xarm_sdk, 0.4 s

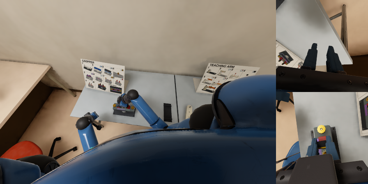R 415 57 139, 22 52 -83, 92 -39 0, 21. L 382 270 96, 46 8 -89, -40 91 -13, 26. Base. Head -16 60. Camera 94 -18 841, 48 -13 -87, -27 -96 0
right.set_servo_cartesian([414.6, 56.6, 139.2, 179.8, -34.3, 67.3])
right.set_gripper_position(193)
left.set_servo_cartesian([382.3, 269.7, 96.4, -171.9, 26.5, -152.4])
left.set_gripper_position(231)
base.move(0.0, 0.0, 0.0)
head.move(-15.7, 60.2)

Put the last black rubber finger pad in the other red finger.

right.set_servo_cartesian([414.7, 56.8, 132.5, 179.8, -34.5, 67.3])
right.set_gripper_position(2)
base.move(0.0, -0.2, 0.0)
